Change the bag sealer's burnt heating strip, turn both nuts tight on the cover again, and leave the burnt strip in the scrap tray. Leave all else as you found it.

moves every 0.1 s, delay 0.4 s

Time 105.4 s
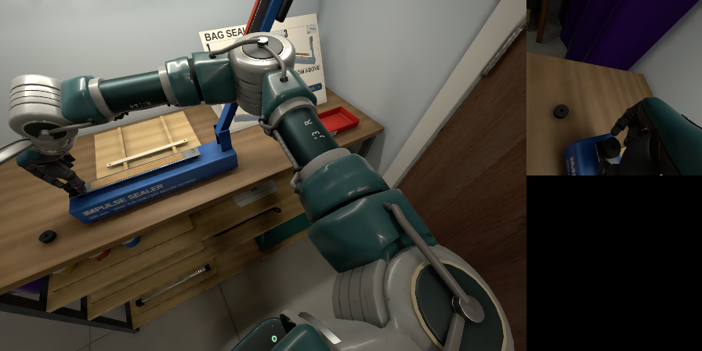C550 R399595320499600500403499523022t514521624i515573626m506543574r490541564l479538558e504542335

hold
hold
hold
hold
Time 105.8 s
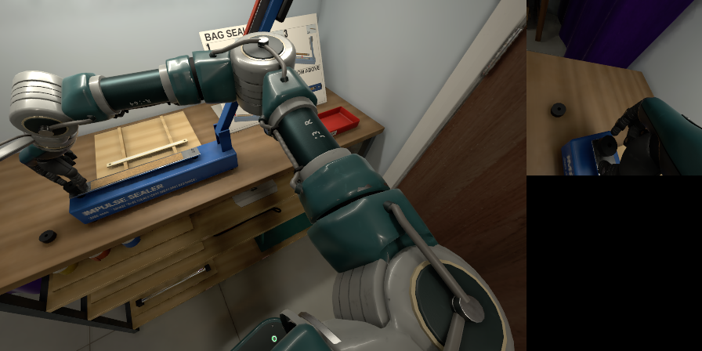C550 R399595322501600499403501525022t514521624i515573626m506543574r490540566l478539559e504542335

R500499499
hold
R500498499
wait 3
R499501498
R499502497
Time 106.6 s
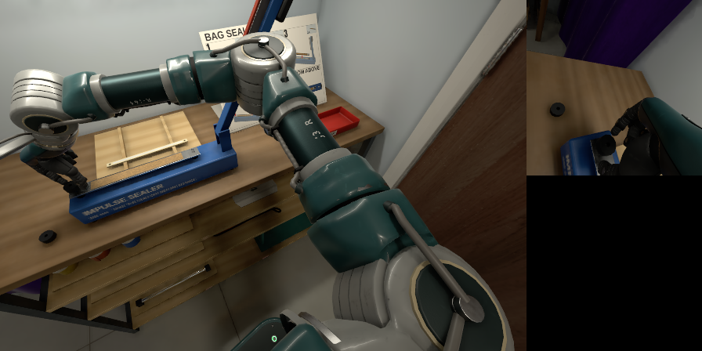C550 R399594322501600499403501525022t514521624i515573626m506543574r490540566l478539559e504542335

R499502496
hold
R500500497
R500500498
hold
